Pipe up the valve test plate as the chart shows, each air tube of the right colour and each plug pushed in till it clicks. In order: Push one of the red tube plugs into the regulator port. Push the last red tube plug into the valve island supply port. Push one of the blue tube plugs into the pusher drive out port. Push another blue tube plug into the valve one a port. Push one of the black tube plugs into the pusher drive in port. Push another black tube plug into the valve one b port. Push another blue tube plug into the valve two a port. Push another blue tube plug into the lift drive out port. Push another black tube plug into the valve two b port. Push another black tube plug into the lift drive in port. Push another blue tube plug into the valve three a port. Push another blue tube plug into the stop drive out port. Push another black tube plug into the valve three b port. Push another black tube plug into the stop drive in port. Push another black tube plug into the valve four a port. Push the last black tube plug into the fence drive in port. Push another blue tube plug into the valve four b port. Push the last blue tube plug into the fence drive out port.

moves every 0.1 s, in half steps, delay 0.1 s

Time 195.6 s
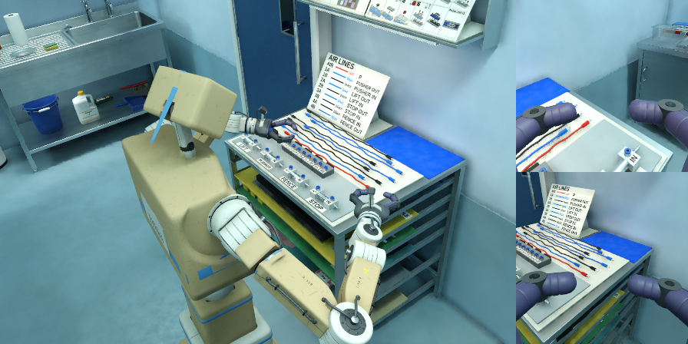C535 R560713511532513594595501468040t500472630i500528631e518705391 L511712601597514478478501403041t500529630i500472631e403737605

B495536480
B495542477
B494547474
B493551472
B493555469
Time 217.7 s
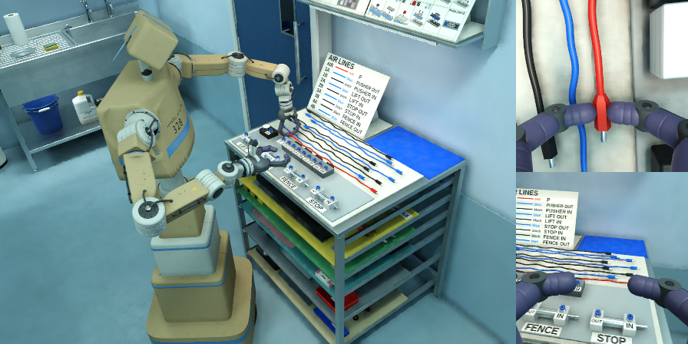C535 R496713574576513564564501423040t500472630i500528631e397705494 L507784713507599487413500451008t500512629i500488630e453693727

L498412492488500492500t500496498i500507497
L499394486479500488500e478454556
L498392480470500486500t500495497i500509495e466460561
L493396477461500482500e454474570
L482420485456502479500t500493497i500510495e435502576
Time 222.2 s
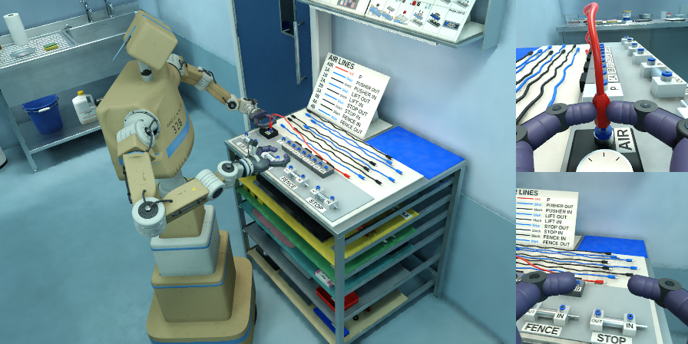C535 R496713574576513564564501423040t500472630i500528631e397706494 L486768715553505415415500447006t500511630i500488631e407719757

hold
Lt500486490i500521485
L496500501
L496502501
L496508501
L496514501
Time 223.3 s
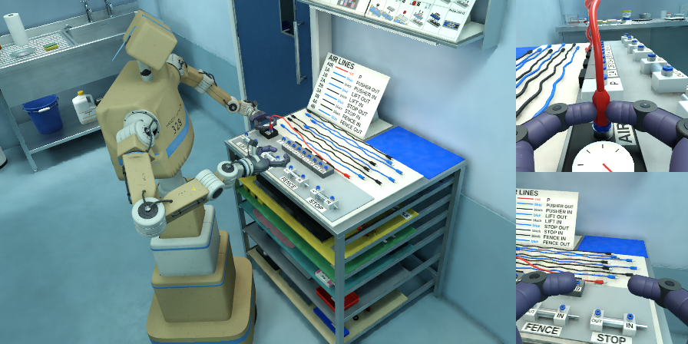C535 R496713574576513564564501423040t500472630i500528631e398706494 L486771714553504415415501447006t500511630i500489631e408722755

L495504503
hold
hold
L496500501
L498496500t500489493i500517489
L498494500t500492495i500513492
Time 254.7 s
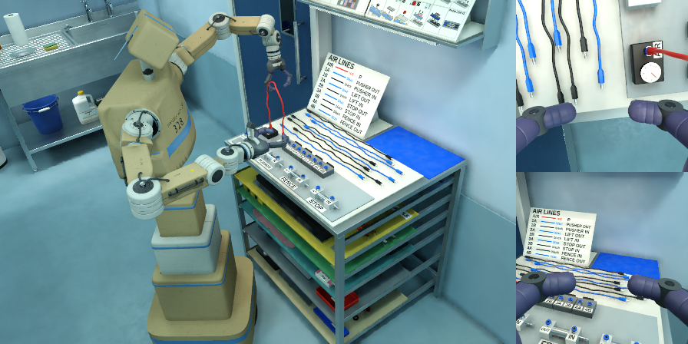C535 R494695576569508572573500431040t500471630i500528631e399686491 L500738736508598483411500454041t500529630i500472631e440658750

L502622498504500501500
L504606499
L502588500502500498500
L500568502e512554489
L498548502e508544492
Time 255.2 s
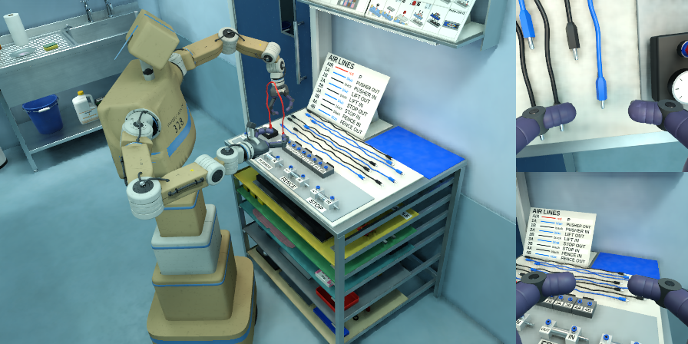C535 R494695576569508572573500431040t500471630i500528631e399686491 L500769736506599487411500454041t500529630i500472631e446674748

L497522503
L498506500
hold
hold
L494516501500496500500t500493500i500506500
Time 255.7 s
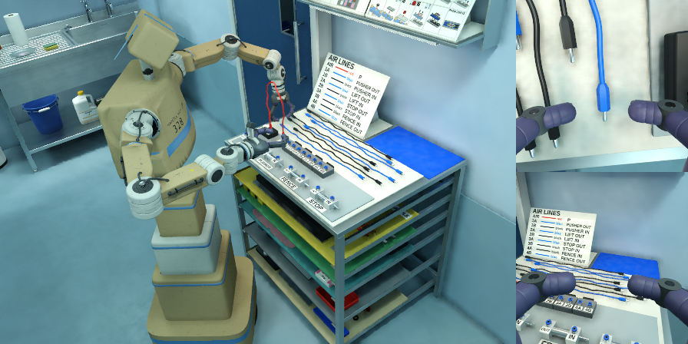C535 R494694576569508572573500431040t500471630i500528631e399686491 L501776737507599488411500454041t500529630i500472631e446680747

L492536502500494500500
L494538501
L496528499i500506500
L496522499t500499500
L496518499t500499500
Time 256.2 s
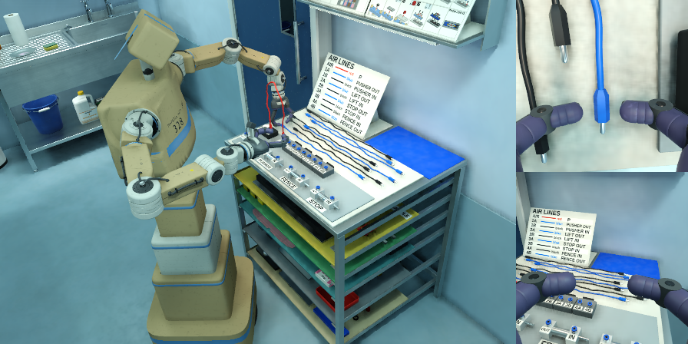C535 R494695576569508572573500431040t500471630i500528631e399686491 L500784737507599488413500451028t500522630i500478631e447685746

L496514499t500497500
L498506498t500500499i500503498
L498502498t500497498i500507497
L496500499t500495497i500511495
Lt500496498i500508497
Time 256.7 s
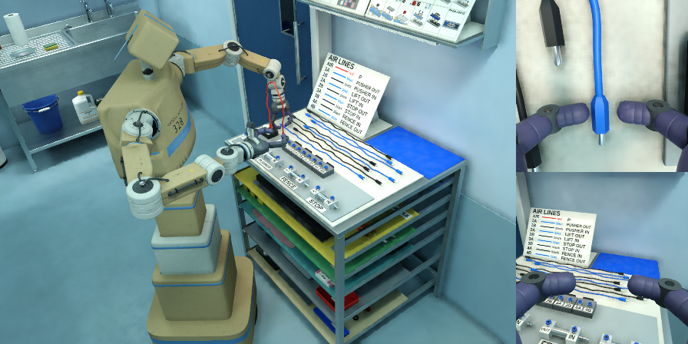C535 R494694576569508572573500431040t500471630i500528631e399686491 L500787737507599488413500451020t500520629i500483629e447687745

Lt500497500i500505499
Li500502501
Li500501502
Lt500498500i500502501
Lt500497500
L498498498i500503500
L498490498
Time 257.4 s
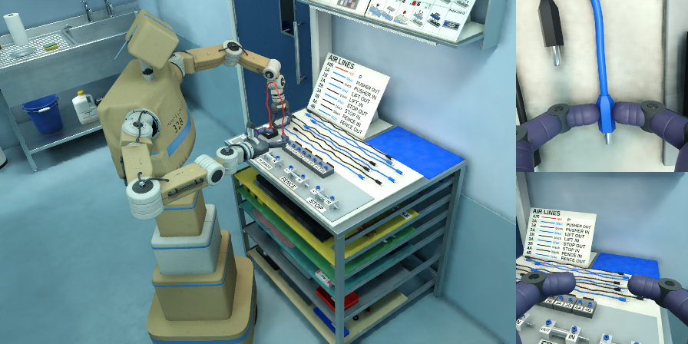C535 R494694576569508572573500431040t500471630i500528631e399686491 L500787737507599488413500451009t500516629i500490628e447687745

L498476498t500497499i500504499
L498456500t500497499i500505498
L500434498t500496499i500506497
L502408491i500507496
L505388487500500500500t500495498i500508496e498440498
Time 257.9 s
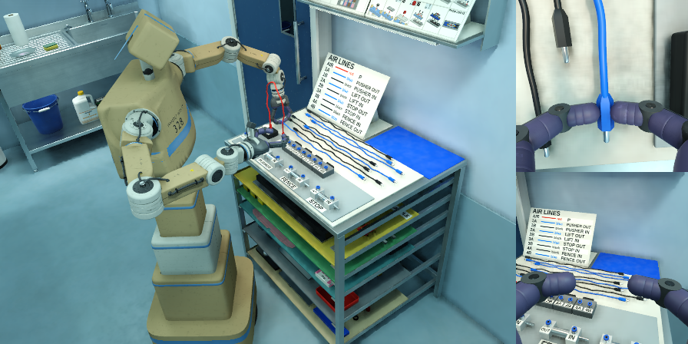C535 R494694576569508572573500431040t500471630i500528631e399686491 L500778736508599488413501451008t500515629i500491630e446682748

L508378480t500494497i500509495e501432496
L507374478498500500500e503434487
L510372473496502499500t500493496i500510494e507436478
L513378468493502497500e506434472
L516380464487502495500t500492496i500512493e504434470
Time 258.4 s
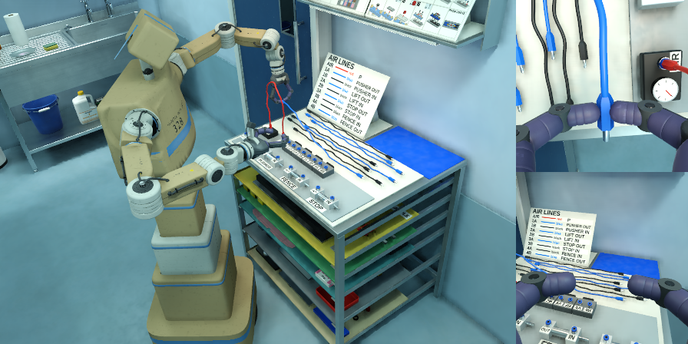C535 R494694576569508572573500431040t500471630i500528631e399686491 L503747731509599486412502452007t500514630i500491630e444665748

L520382461482502492500e502438471
L521386458479504490500t500491495i500513492e501448469
L524386454477506489500i500514491e502452465
L521392448475506487500e498458472
L516398443470506484500t500490494i500516490e493470487
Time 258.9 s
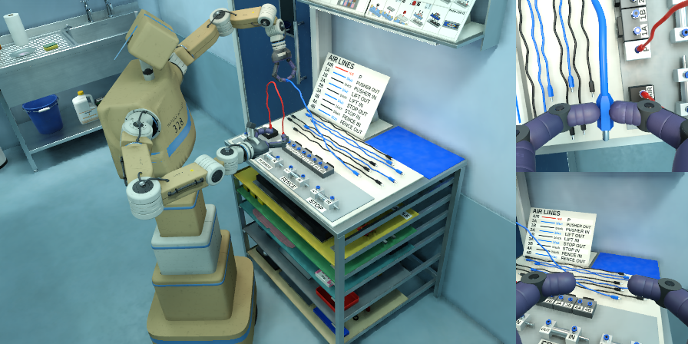C535 R494695576569508572573500431040t500471630i500528631e399686491 L509716720516594470411501454006t500514630i500491630e443649742

L496422437461506482500e473504537
L472450428455506481500t500489494i500517489
L442478425452506478500
L426494424454504478500t500488492i500518487
L437496447466500485500
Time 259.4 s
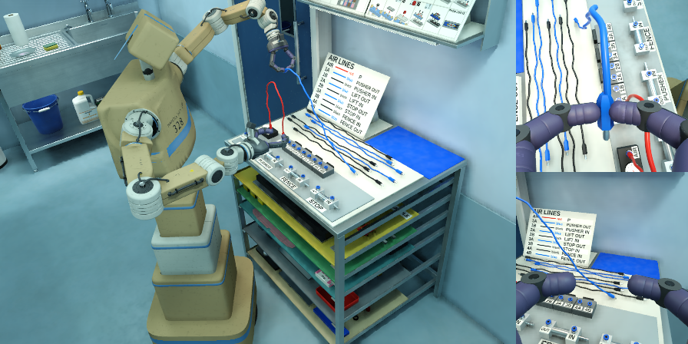C535 R494695575569508572573500431040t500471630i500528631e399686491 L508698702526578443409501459006t500514630i500491630e433655755

L459496464478500493500t500488492i500519486
L473500471485502495500
L475502473487502495500
L474500475488502494500e490542512
L472498476488502494500e500558508
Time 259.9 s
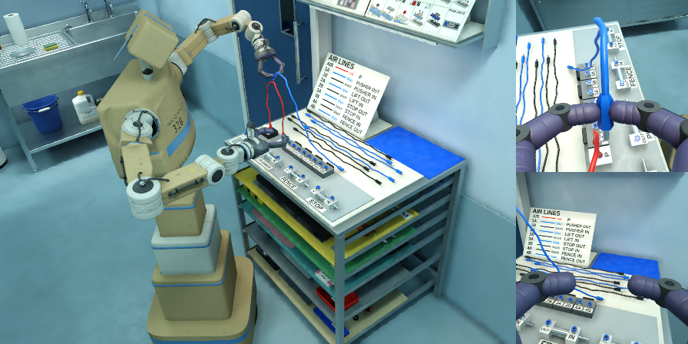C535 R494695576569508572573500431040t500471630i500528631e400686491 L496698690533560427409501459006t500513630i500491630e422667766

L474498477488500494500e505568503
L476498475487500495500e507576496
L473500473484502493500e506586492
L471500472484502493500e505590487
L469502472482502494500e504590481
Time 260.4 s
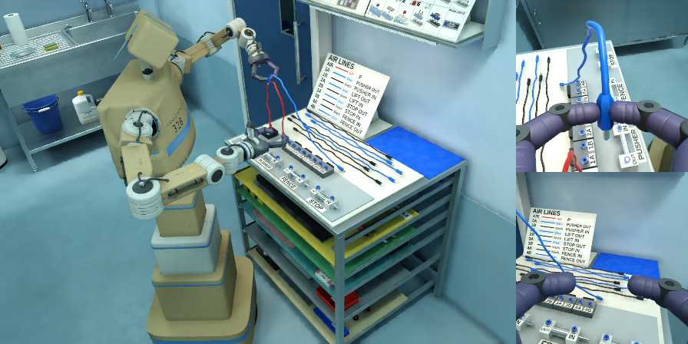C535 R494694576569508572573500431040t500471630i500528631e399686492 L489698682536549420408501460006t500514630i500491630e422685766

L471502472482502494500e505588474
L471506472482502492500e498584472
L476536475477502491500e468594476
L482574482473504488500e435604476
L488600490477502491500
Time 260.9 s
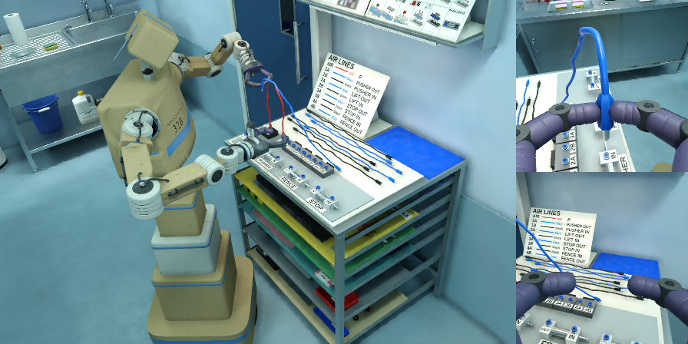C535 R494695576569508572573500431040t500471630i500528631e399686492 L483701674537532413408500461006t500513630i500491630e419709761

L491614498
L494620499
L498622500
L500620500
L498616498502500500500
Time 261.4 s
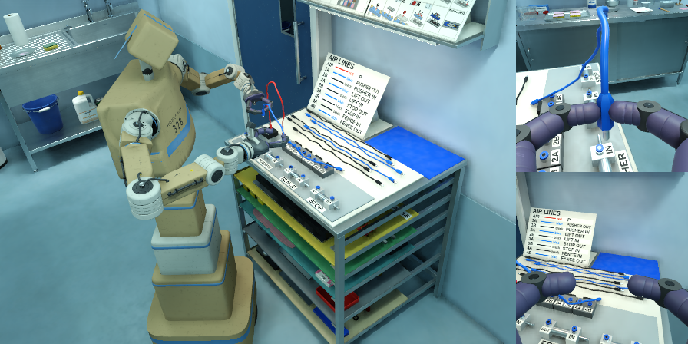C535 R494694576569508572573500431040t500471630i500528631e400686492 L481732673537521410407500462006t500513630i500491630e404727754

L495608497
L495596497
L496576499
L498552500
L498530500
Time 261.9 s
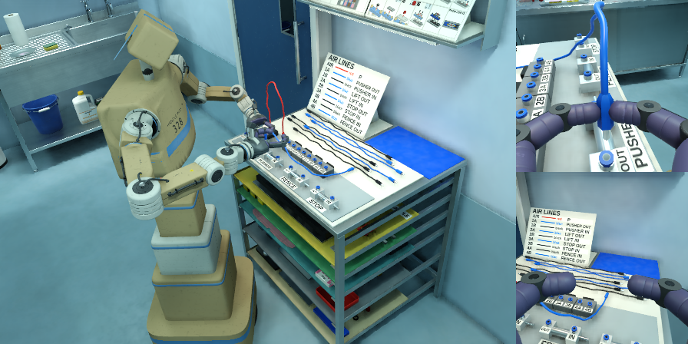C535 R494695576569508572573500431040t500471630i500528631e400686492 L481759672537521410407501462006t500514630i500491630e401733748

L498510500
L498500500
hold
hold
hold
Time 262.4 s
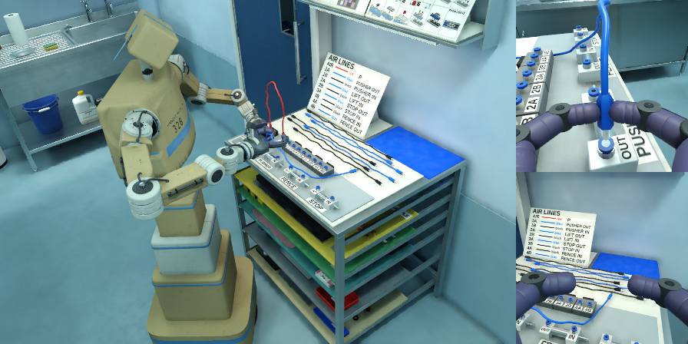C535 R494694576569508572573500431040t500471630i500528631e400686492 L481764672537522410407501462006t500514630i500491630e402734747

L498502500
L500510500
L502514498
L501514496
L500510498
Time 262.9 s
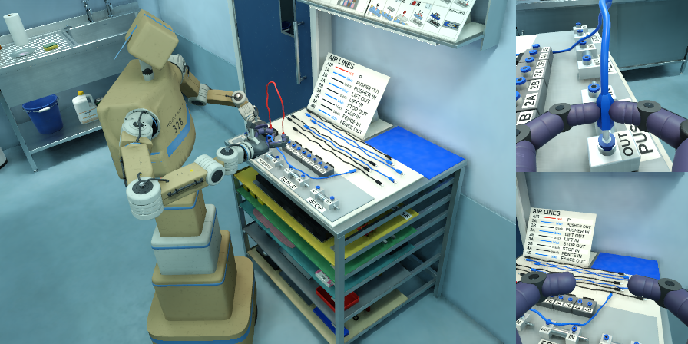C535 R494695576569508572573500431040t500471630i500528631e400686492 L481766672537522410407501462006t500514630i500491630e402734747

L497506503
L494506510
L494508512
L494508512
L494508512
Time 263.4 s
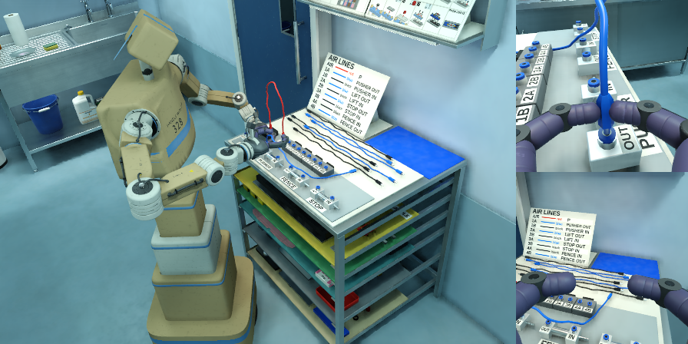C535 R494695575569508572573500431040t500471630i500528631e400686492 L481768672537521410407501462006t500514630i500491630e403735746

L494508510
hold
hold
Lt500486491i500520485
L493504506i500521484
L493510506
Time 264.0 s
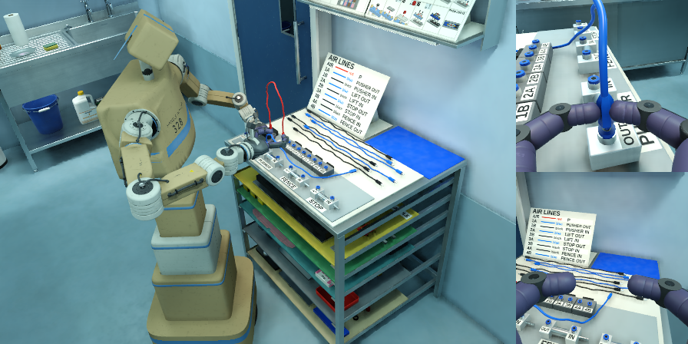C535 R494695575569508572573500431040t500471630i500528631e400686492 L481769673537521410407501462006t500514631i500491630e403734746

L493514504
L493518506
L495522505
L495518503
hold
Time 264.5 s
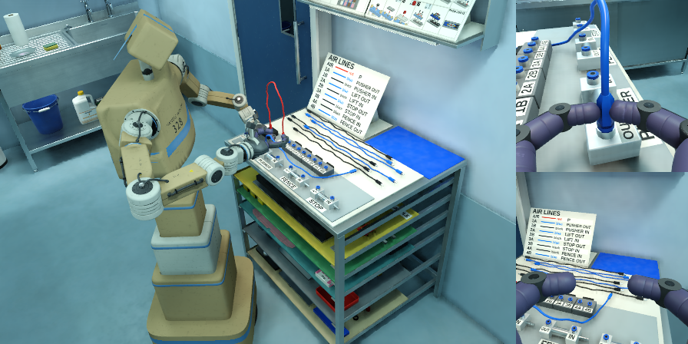C535 R494695575569508572573500431040t500471630i500528631e400686492 L481771673537521410407501462006t500514631i500491630e403735746

L495510503t500486490i500520486
L495508505
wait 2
L495504503t500489492i500516490
L496498501t500491494i500512493
L496496501t500493496i500510495
L496494501t500495496i500508496
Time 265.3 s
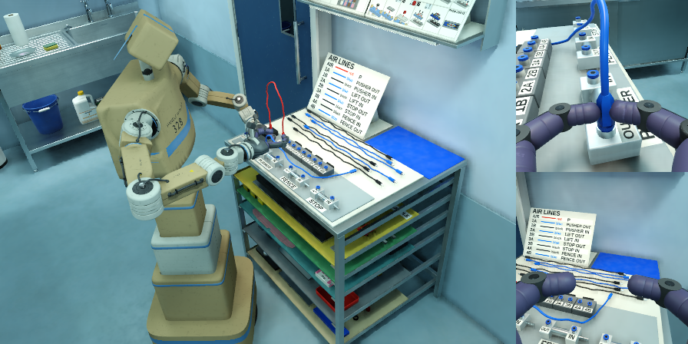C535 R494695575569508572573500431040t500471630i500528631e400686492 L481771673537522410408501462006t500514631i500491630e403735746

Lt500495497i500507497
Lt500496497i500506497
L496494499i500505497
Lt500497497
Lt500497498i500504497
hold
Lt500498499i500504498
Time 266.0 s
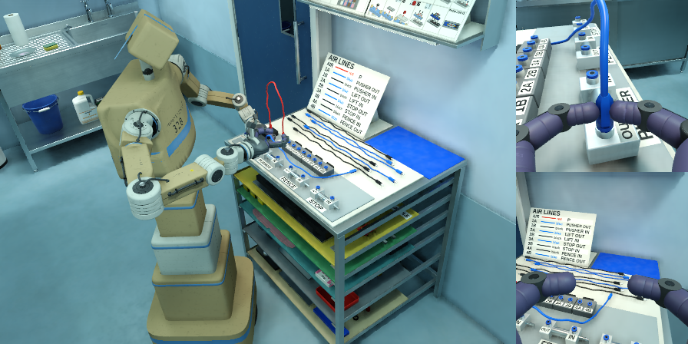C535 R494694576569508572573500431040t500471630i500528631e399686492 L480770673537522410407501462008t500514630i500490630e402735746

L498498500
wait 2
Li500504498
Lt500499499i500502499
Lt500501500i500499500
Lt500503500i500497500
Lt500505500i500495500
Lt500508500i500490500
Lt500504499i500492500
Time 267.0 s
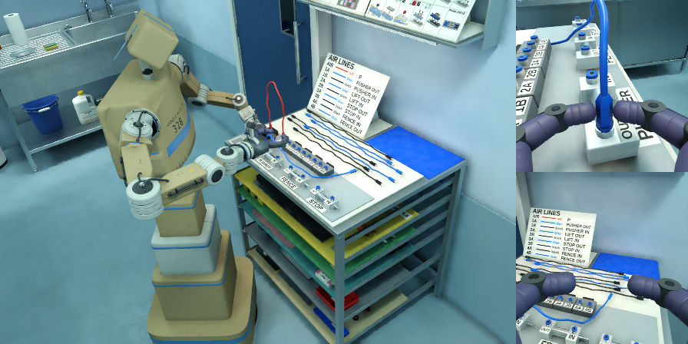C535 R494694576569508572573500431040t500471630i500528631e400686492 L480770673537522410407501462013t500517631i500488630e402735746

hold
Lt500499500
hold
hold
L495492505
L492486510
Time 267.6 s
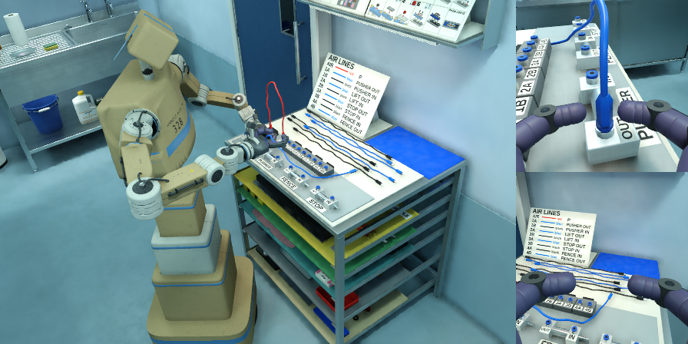C535 R494695576569508572573500431040t500471630i500528631e400686492 L480770673537522410407501462024t500521630i500480630e402735746

L488476521
L483464535t500504500i500497500
L484436536t500508500i500492500
L487404532
L490386521
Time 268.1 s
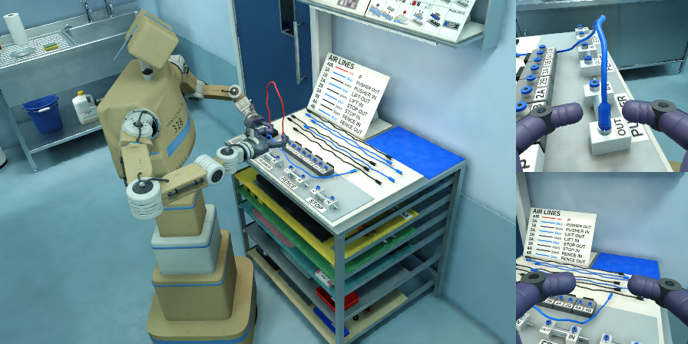C535 R494694576569508572573500431040t500471630i500528631e400686492 L477759680537522410408501462034t500526630i500476630e398731752

L493380506
L496376499498500498500
L500376500496498499500
L507382496493494497500
L518388490493488495500
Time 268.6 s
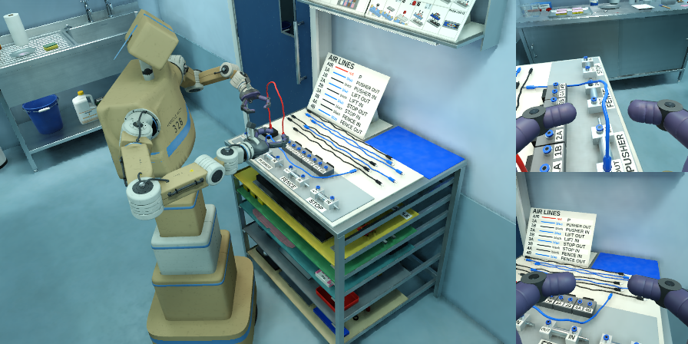C535 R494694576569508572573500431040t500471630i500528631e400686492 L477727682539522410408501460040t500529630i500472631e396723759

L543396482491486496500
L568408474489484496500
L581416468490484494500
L580420464490484494500
L565434469492484494500
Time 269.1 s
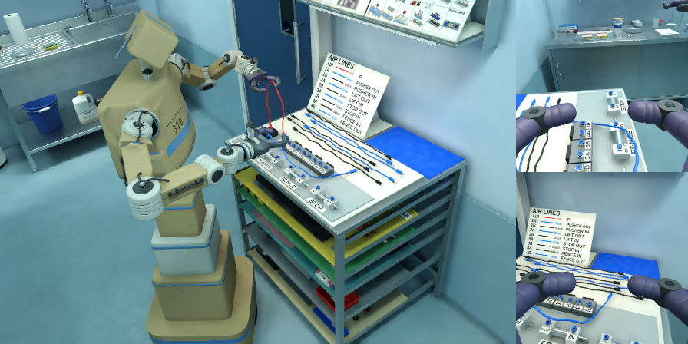C535 R495695576569508572572500431040t500471630i500528631e400686492 L493702676551513415414501448040t500529630i500472630e412720757

L548450477493484495500
L526470488495488497500
L507488496
hold
hold
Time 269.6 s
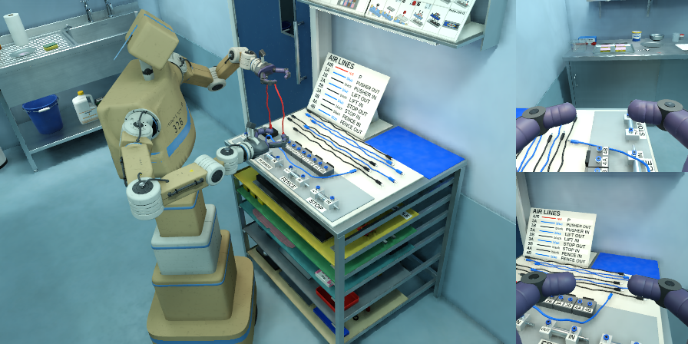C535 R494694576569508572573500431040t500471630i500528631e399686491 L503693672559509420419500441040t500529630i500472630e423719752

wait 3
L497498503
hold
hold
L498498500
hold
B500500501
B500497505
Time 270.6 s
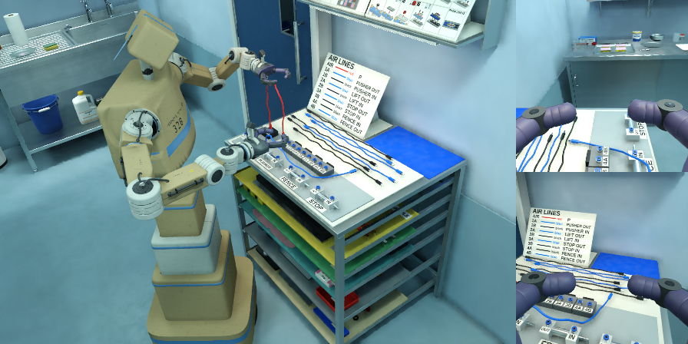C535 R494695576569508572573500431040t500471630i500528631e399686492 L503694672559509420419500441040t500529630i500472630e423719752

B499494510
B498490517
B497487523
B497483529
B497480535
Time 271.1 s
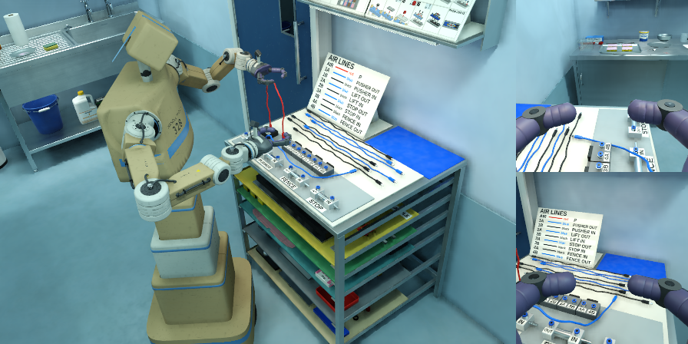C535 R496694578564508576576500435040t500471630i500528631e405686489 L499694674564509423423500436040t500529630i500472630e416719750

B496476542
B496473547
B496469552
B495467557
B495464562
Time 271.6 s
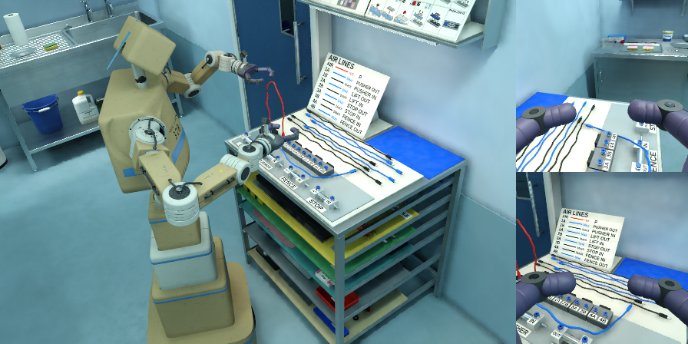C535 R501694585550508586586500450040t500471630i500528631e425686481 L488694680576509435435500424040t500529630i500472630e395719741

B495462566
B495460570
B495457574
B495455577
B494453580
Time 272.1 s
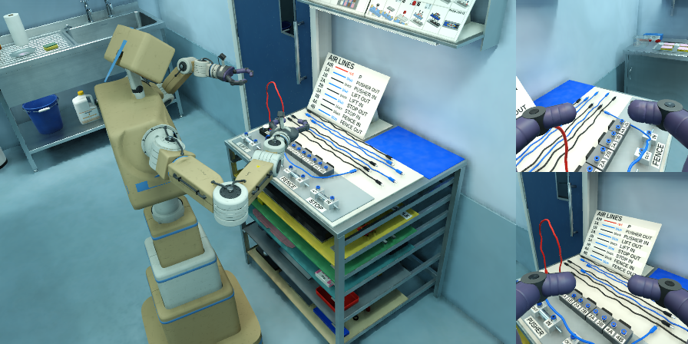C535 R506694595529508595596500471040t500471630i500528631e459686477 L471694685589508454454500411040t500529630i500472630e364719721

B494454580
B494453582
B495451584
B495451584
B494450587
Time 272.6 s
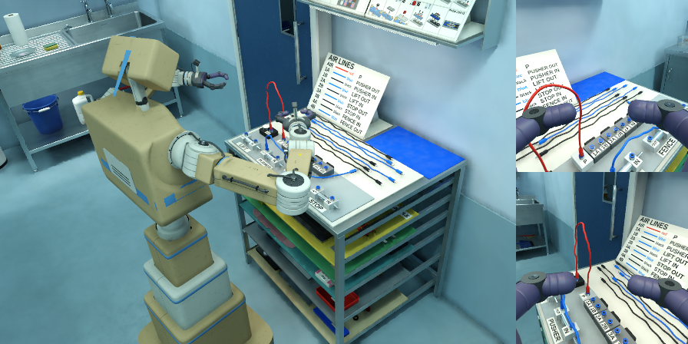C535 R509694611496508600600500504040t500471630i500528631e500686483 L446694684599509487487500401040t500529630i500472630e335719686

B494450587
B494449587
B494450585
B495451584
B495454579
